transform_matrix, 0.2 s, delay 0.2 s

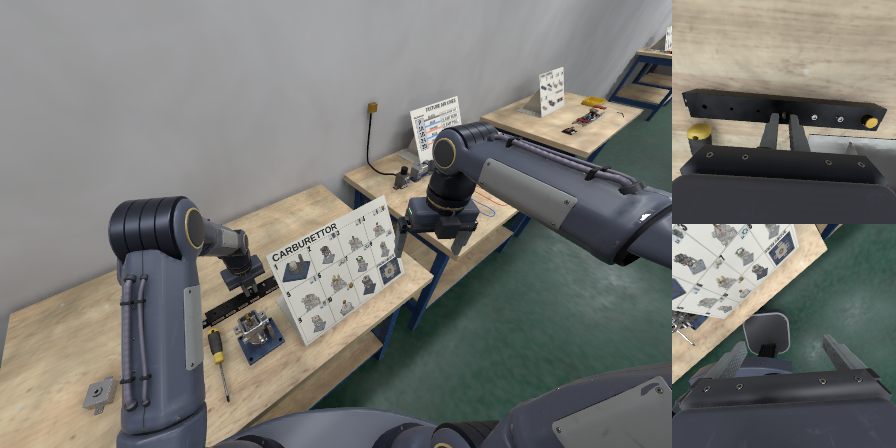R 391 -214 369, 0 0 -100, 0 -100 0, 110. L 524 239 50, 0 0 -100, 55 -84 0, 15. Base. Camera 56 -5 771, 72 -4 -69, -6 -100 0
right matrix: 1.000 -0.001 -0.001 0.391 -0.001 -1.000 0.001 -0.214 -0.001 -0.001 -1.000 0.369; gripper: 0.110
left matrix: 0.836 0.549 0.002 0.524 0.549 -0.836 0.002 0.239 0.003 -0.001 -1.000 0.050; gripper: 0.015
base: 0.000 0.000 0.000

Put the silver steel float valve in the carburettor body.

right matrix: 1.000 -0.001 0.000 0.391 -0.001 -1.000 0.000 -0.214 0.000 0.000 -1.000 0.369
left matrix: 0.836 0.549 0.002 0.525 0.549 -0.836 0.002 0.240 0.003 0.000 -1.000 0.043
